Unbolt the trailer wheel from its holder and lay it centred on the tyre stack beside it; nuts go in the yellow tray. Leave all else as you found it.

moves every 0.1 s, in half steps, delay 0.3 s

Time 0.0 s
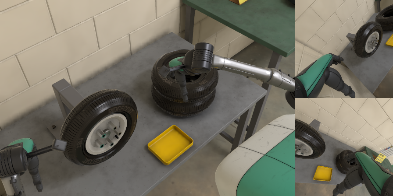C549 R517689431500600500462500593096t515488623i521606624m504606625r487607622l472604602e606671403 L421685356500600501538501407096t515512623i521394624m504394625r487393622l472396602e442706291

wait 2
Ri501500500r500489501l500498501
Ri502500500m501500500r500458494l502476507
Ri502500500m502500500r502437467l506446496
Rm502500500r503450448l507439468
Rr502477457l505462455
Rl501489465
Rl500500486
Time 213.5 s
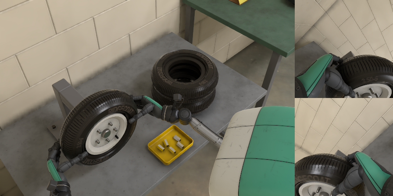C549 R471737448406500465465500594096t515488623i521601626m504603625r488603621l472603603e586748385 L425737408549500587587500451096t515512623i520401626m504398625r487398622l472398603e481739292

Rt500502500m500499500l501496502 Li500498499m500505500r500505500l500505502
Rt500521505i500492502m500495501r500497501l501494503 Lt500479504i499509502r500500501
Rt501542504i499481503m500489500r500494501 L502498500t501457504i499519504m500509500e510506510
Rt502558499i499472503m500484499r500491501 Lt502440499i499525503m500514500r500504500e523508521
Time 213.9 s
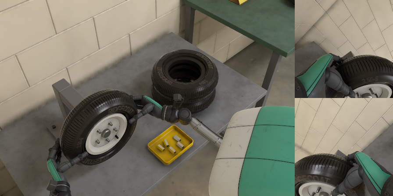C549 R471737448407500465465500593096t515487623i521601626m504597625r488598621l472602604e586748385 L425737408549500587587500451096t515513623i521397625m504404625r487405621l472402606e481739292

Rm500484499r500492501 Lm500516499r500508500e527508529
Rt502557498i499471503m500482499l500498501 L500500502t502442497i499527502m500519498l499499500
R496500498500500498500r501492501 Lr501509500
hold
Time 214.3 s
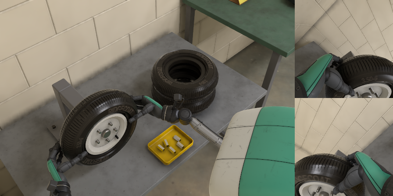C549 R472737448407500464464500593092t515491624i521600626m504597625r487597622l473597606e587748386 L425737407549500587587500451091t515508624i521402627m504403626r487404622l473407608e483740294

hold
R504498490 L506498494
R511496482 L514496486
R523494471 L523494473e509516458
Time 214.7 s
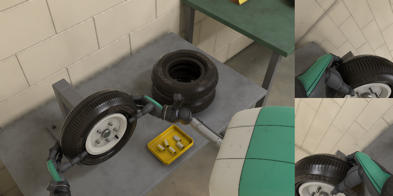C549 R472737448407500464464500593092t515491624i521599626m504596625r487597622l473595607e587748386 L425737407549500587587500451090t515508624i520403627m504404625r487405621l472406607e484741296

R533490459 L533488463t499445497i501529502m502520498r501510501e508516442
R542488449t497556497i501470502m502482498 L542486453e516518435
R544486447 L544484451t498445497e526518441
R548480444 L550480446e534516439
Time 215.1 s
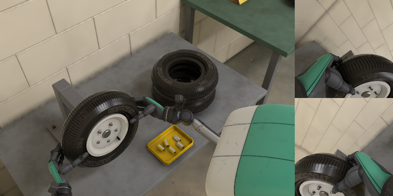C549 R474737446406500465465501594091t518492624i520600626m503596626r487597622l473595607e589749384 L427738405550501587587498450090t518507625i519401626m503403625r487405621l472406607e485742292

R552482440t507557498i500472502r501492500 L554478444t507445498r502510501
R552480440498500498500t509557498i500472502e567492466 L554476444500500498500
R546474444492498494500t510557498i500472502e557492474 L548468450494500492500t510444498i500527502r501510501
R527464463484496487500t511557498i500472502e522498485 L531460469485500484500
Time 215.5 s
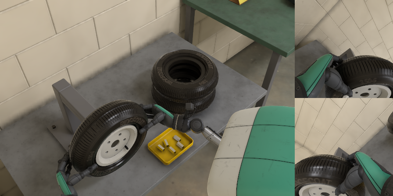C549 R483737435406501465465501594091t509491623i520599626m504596626r487598622l473595607e599750376 L436737394549501587587498451090t509508624i520403627m503403625r487404622l472406607e490746279

R508454486477498479500e486504500 L512452492479500479500
R494452500473498475500e471504525 L498448506475500477500t510445498m501520499
R490456504471498475500e471500547 L494450510473498477500
R492458504471498475500t509557498i500471502m500482498r500491501e466498555 L494452510471498475500
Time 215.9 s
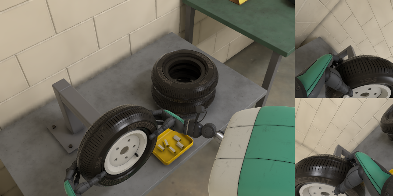C549 R490733426407504464465511593091t512491624i520599626m504596626r487598622l473595607e609749369 L444733385550505587586488451090t511508624i520402627m503403625r487404622l472406607e492746265

R494454502471498475500 L496452510473498475500
R494452502471498475500 L496450508473498475500
R492454502471496475500 L494454508473498477500
R492458504471496475500 L492456510471498477500
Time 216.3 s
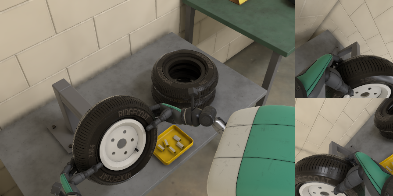C549 R489727428408513463470536588091t514491624i520599626m503596625r487597622l473595607e603750375 L442727387552513585582463456090t513508624i520402626m503403625r486404622l472406607e483741266

R492458504471496475500 L492458510471496477500
R492458504469498477500 L492456510471496477500
R492458504469498477500 L492458510473496477500
R492460504471496477500t505555498 L492458510473498477500
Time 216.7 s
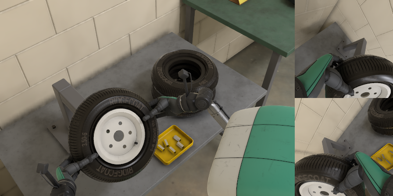C549 R487721430411522460479558579091t515492624i520600626m503597625r486597622l473595607e593748387 L441721389555521581573441466090t514507624i520402626m503403625r486404622l472406607e473735272

R492460506471496475500 L492460510471498477500
R492460506471496477500e452450562 L492460512471496477500e462444551
R492460506469498477500e464444565 L492462512471496477500e466442549
R492462506469498477500t502554498i500468503m501481499e472440563 L492462510471498477500
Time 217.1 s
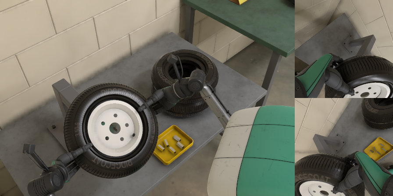C549 R486715431415528455491576565091t517492624i520600626m503597625r486597622l473595607e582742399 L439715390559527576561423479090t515507625i520401626m503402625r486404622l472406607e464727282

R492462508469498477500e472436559 L492462510471498477500t504447498i500529502m501521498
R492462508471498477500e472436551 L492464510471498477500
R494464508471498477500t500553498i501467503e473438545 L494464510471498477500e482432551
R496466506473498479500e477442539 L494466510473498479500e485428540
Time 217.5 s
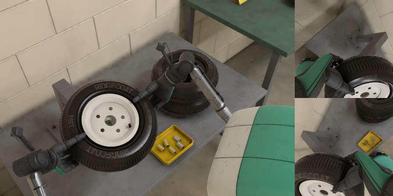C549 R484710433421533449506588547091t518493625i520601626m503597625r486598622l473595607e575732411 L437710392564531570546411497090t516506625i520401626m503402626r487404622l472406607e458717292

R498470504475498483500t498553498i501467503m502480499e483448531 L496468508477498483500t502448498i500530502e485432532
R498474502482498489500e489460522 L498474504484498487500e491444524
R500480500488498492500e492472514 L500478502488498490500e497458516
Rt496552498i500466503m501479498r501491501e496484506 Lt500448498e498476510
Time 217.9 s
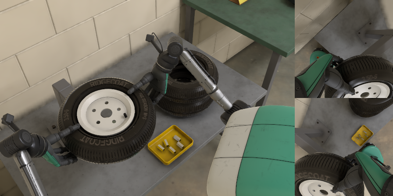C549 R482705435427535442521593530091t518493625i520601625m503598626r487598622l473595607e569719421 L436706395570533563531406515090t517506625i521401626m503402625r487404622l472406607e454704302

hold
R504492496498498502500 L504490498
hold
hold
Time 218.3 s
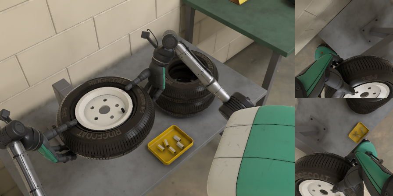C549 R482703436429536439527593523091t518493625i521601625m504598626r487598622l473595607e568713424 L435704395572533561525406522090t516506625i521401626m504402625r487404622l472406607e453696306

Rt496552497r501491501
B503495497
B508486490
Lt501449498m500523498 B514475482
B518466474
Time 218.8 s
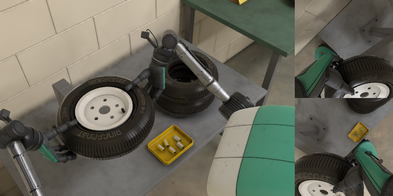C549 R481703436429535439527594523091t517493625i521601625m504598626r488598622l473595607e567712424 L435704395572533561525406522090t516506625i521401626m504402625r487404622l472406607e453696306

B523457467
B526450461
R508492500t496551498i500465502 B529444457
B531440454
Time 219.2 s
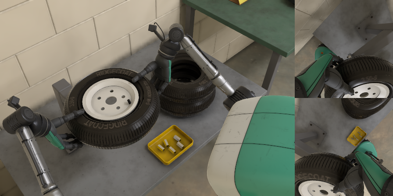C549 R488703448427536442528593522091t516494625i521601625m504598626r488599622l473595607e574713434 L440703410574533558526406520090t515506625i521401626m503402625r487403622l472406607e455696320

B533437452
B533437452
B532438453
B530442456
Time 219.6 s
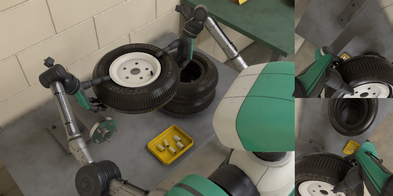C549 R511703481420536451531593518091t515493625i521601626m504598626r488599622l473595607e594713455 L458703448581533549529406517090t514506625i521401626m503402625r487403622l472406607e462696357

B527447460
Lt502450499m501523499 B524455465
B520463471
B515472479
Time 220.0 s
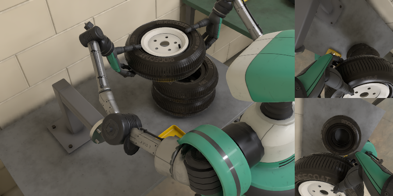C549 R541704515414535462533594513091t515493625i521601626m504598626r488599622l473595607e619713477 L484704489586534538531406514090t514506625i521401626m503402625r487403622l472406607e475696398

B510482487
hold
hold
hold
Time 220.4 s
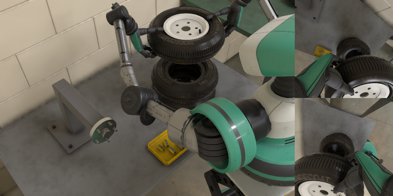C549 R562704533411535470533594510091t515493625i521601626m504598626r488599622l473595607e637713489 L504704513589534530532406511090t514506625i521401626m504402626r487403622l472406607e486695422

hold
hold
Lt503451499
Rt498551498i499465502r500491501
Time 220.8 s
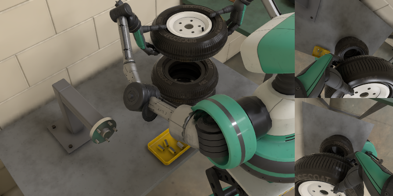C549 R563703534411535471534594511091t515493625i521601626m504598626r488599622l473595607e639713491 L505703514589534529532406510090t514506625i521401626m504402626r487403622l472406607e488695425

hold
hold
hold
R504496498500500500500 L502496496500500500500
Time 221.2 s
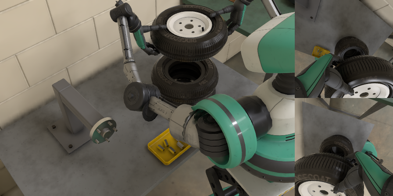C549 R564704535411535471534594510091t515493625i521601626m504598626r488599622l473595607e639713491 L506703515589534529532406511090t514506625i521401626m504402626r487403622l472406607e488696425

R504512502500498500500e512500500 L502512498500498500500t504451499i499531502
R502532506500496500500e526500499 L502534498500496500500
R500554508500494502500e536500497 L500556498500494500500
R498568512500494502500e538496497 L500570498500492500500
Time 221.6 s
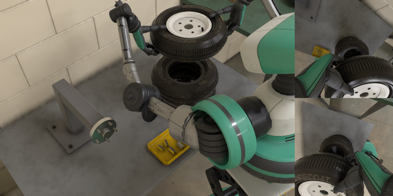C549 R564704534411536471534593511091t515493625i521601626m504598626r488599622l473595607e638713491 L505703514590533529532406510090t514506625i521401626m504402626r487403622l472406607e488696425

R499578516500492502500t498550499i499464502e530498495 L500578500500492502500
R499582516500492502500e512508494 L502582500498492502500
R501582516500492502500e500516492 L500584500498492500500
R500580514500494500500e494518490 L500582500498492500500
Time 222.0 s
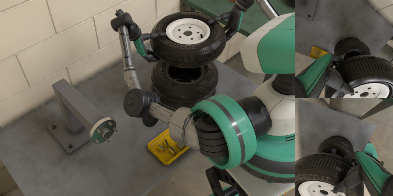C549 R563715537412536468534593511091t515493625i521601626m504598626r488599622l473595607e644712490 L505715515589533532531406511090t515506625i521401626m504402626r487403622l472406607e488702422

R500572508502496500500e496518490 L500574498
R502562502e500518488 L500564496
R504546498e502514490 L500546494500498502500
R504532496t498537502i500475504m500484500r500494501 L502530496t502463502i499523502m500517499r500508501
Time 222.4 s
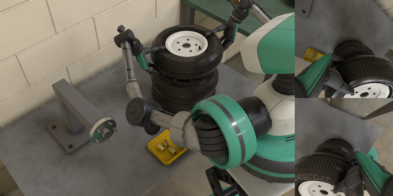C549 R562733541414536464534593512091t515493625i521601626m504598626r487599622l473595607e645715489 L505733517587533536530406513090t515507625i521401626m504402626r487404622l472406607e489710419

R504516496t499512502i500491502m500495500r500498500 L502516496t500488502i500508501m500506500r500503500
R504510496t501500500i500501500m500501500r500501500 L502514496t500501500i500499500m500499500r500499500
Rt500499500i500503499m500502500r500502500l500501499 Li500497499m500498500r500498500l500499499
R502510498i500504499m500503500r500502500l500502499 L502512498t501499500i500495499m500497500r500497500l500498499
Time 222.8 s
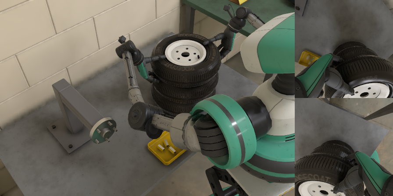C549 R562745541414536464533593513091t515492624i521600626m504598626r487598622l473595607e645718487 L505744517587533537530406512090t515507625i521402626m504402626r487404622l472406607e491713418

Rt501500500i500505498m500503500r500503500l500503499 Lt502498501i500494498m500496500r500496500l500497499
Rt501497499i500510496m500509499r500507499l499507497 Lt502502499i500488496m500490499r500492500l500495498
Rt501495498i500513494m500513497r500508498l499509495 Lt502503499i500484494m500487498r500489499l500491495
Ri500516492m500515497l500505497 Lt502503498i500481492m500484497r500492498l500491495
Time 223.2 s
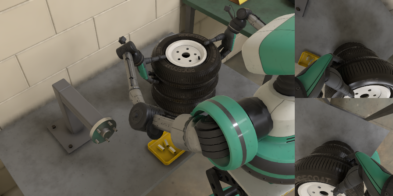C549 R562745541414536464533593515095t514489623i521600626m504598626r487600622l473594607e645718487 L505745516586534537532406512094t514512623i521404627m504402626r487402622l472405607e491713418

Rt500498499i500517491m499516496l500504497 Lt500501499i500480490m500483496
Ri500516490m499516496 Li501481489m500483496r500497499
R504514500i500517489m499515496 L500514498i501481489m500484496
R508512502i500514490m499514497 L496510498i501484491
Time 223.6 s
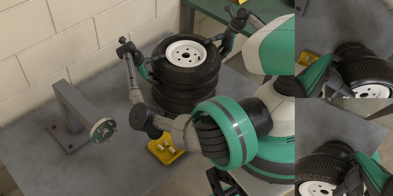C549 R562744541414535464532594515096t515485622i521605625m505602625r487608621l473601604e645718487 L505744516587533537531406512096t516514622i521400626m504399625r487393621l472397603e491713418

R514508506i500510493m499515497 L490506494i501492497m499484496
R522506509i500501500 L486504492i500497500m499485497
R530502511i500495505m498515496 L480500491i500509507m499489497
R532498511i500489508 L476496487i499511507m500494498
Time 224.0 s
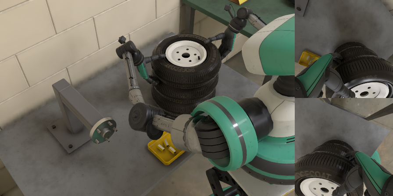C549 R562743541414535464532594515096t515485622i521618616m505606624r487609620l473601604e645718487 L505744516587534537531406512096t515515621i521385617m505393624r487390620l472393601e491713418

R532490513i500489507m500495501 L469488483m500508502
R534484513i500492504m501489503 L467484481i500505502m500511503
R530470513i500496502 L468470485m500509503
R526454511m501494502 L474454489
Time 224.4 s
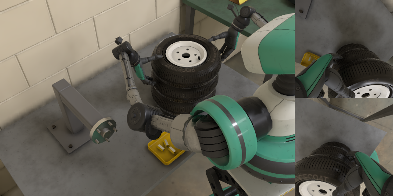C549 R567743543414535463533593514096t515485621i521617618m503621621r487609620l473601604e647717487 L501744515587534537531406513096t515515621i521387620m504379620r487390620l472393601e489713417

R518434507 L482434493
R512422506m500499500 L488420494
R506418502 L494418496
R502424500 L496424498
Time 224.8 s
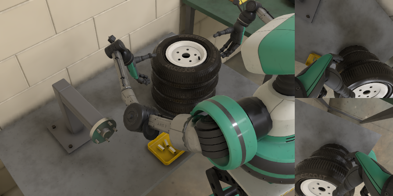C549 R573738546414536463533593514096t515485622i521609623m504610624r487609620l473601604e649715488 L495738512587533537531406513096t515514621i521392623m504390624r487390620l472393601e487710416

R500440500e501468516 L498438500
R498454500e508466514 L500454500
R500474500e508478508 L502476500
hold
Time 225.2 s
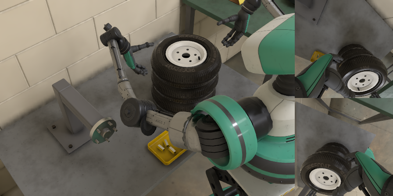C549 R575722546414536464533593514096t515485622i521609623m504609624r487609620l473601604e649709491 L493722511587534537531406513096t515515621i521392623m504390624r487390620l472393601e485704417

L500498500
hold
hold
hold
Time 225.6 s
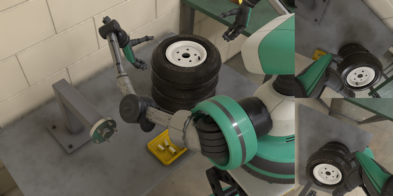C549 R575716546414536463533593514096t515485622i521609623m504609624r487609620l473602604e650705493 L493716511587534537531406514096t515515621i521392623m504390624r487390620l472393601e484702418

hold
R502500498 L502500500
hold
hold
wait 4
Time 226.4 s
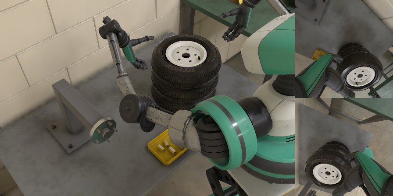C549 R575716546414536463533593514096t515485622i521609623m504609624r487609620l473602604e650705493 L493716511587534537531406513096t515515621i521392623m504390624r487390620l472393601e484702418

hold
hold
hold
hold
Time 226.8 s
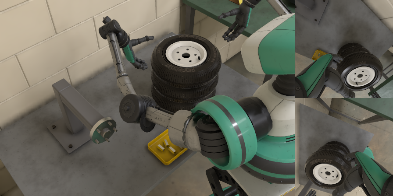C549 R575716546414536463533593514096t515485622i521609623m504609624r487609620l473602603e650705493 L493716511587534537531406513096t515515621i521392623m504390624r487390620l472393601e484702418

hold
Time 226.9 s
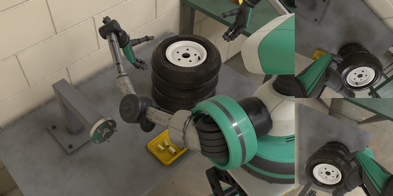C549 R575716546414536463533593514096t515485622i521609623m504609624r487609620l473602603e650705493 L493716511587534537531406513096t515515621i521392623m504390624r487390620l472393601e484702418

hold
Rl500503498
hold
hold
hold
hold
hold
hold
hold
hold
hold
hold
hold
hold
hold
hold
hold
Rl499503498
hold
hold
hold
hold
Rl499503498
hold
hold
Rl499503498
hold
hold
Rl500503498
hold
hold
hold
hold
hold
hold
hold
hold
hold
hold
hold
hold
hold
hold
hold
hold
hold
hold
hold
Rl499503498
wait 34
Rl499503498
hold
hold
hold
hold
hold
hold
hold
hold
hold
hold
hold
hold
hold
hold
hold
hold
hold
hold
hold
hold
hold
hold
hold
hold
hold
hold
hold
hold
hold
hold
Rl499503498
done
